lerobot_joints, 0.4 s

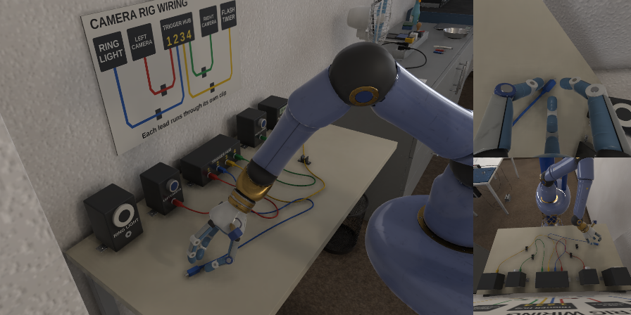R joints -51 49 -32 113 -66 -51 103, 503 345 822, 24 66 -71, 93 4 36, 31, tips 0 -24 146, 20 12 146, -21 12 147. Torso joints 502. Base. Camera 72 730 1456, 53 -66 -54, -80 -60 -5
{"j1.pos": -51.0, "j2.pos": 48.9, "j3.pos": -31.9, "j4.pos": 112.8, "j5.pos": -66.4, "j6.pos": -50.6, "j7.pos": 103.4, "grip.pos": 22, "thumb_x.pos": 0.0, "thumb_y.pos": -23.9, "thumb_z.pos": 146.1, "index_x.pos": 19.7, "index_y.pos": 11.7, "index_z.pos": 146.3, "middle_x.pos": -20.8, "middle_y.pos": 12.1, "middle_z.pos": 146.7, "t1.pos": 501.9, "forward.pos": 0.0, "left.pos": 0.0, "turn_left.pos": 0.0}

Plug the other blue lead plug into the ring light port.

{"j1.pos": -50.4, "j2.pos": 52.9, "j3.pos": -31.5, "j4.pos": 108.6, "j5.pos": -65.4, "j6.pos": -50.9, "j7.pos": 104.3, "grip.pos": 22, "thumb_x.pos": 0.0, "thumb_y.pos": -24.2, "thumb_z.pos": 146.1, "index_x.pos": 19.8, "index_y.pos": 11.9, "index_z.pos": 146.2, "middle_x.pos": -20.7, "middle_y.pos": 12.1, "middle_z.pos": 146.7, "t1.pos": 501.9, "forward.pos": 0.2, "left.pos": 0.0, "turn_left.pos": 0.0}
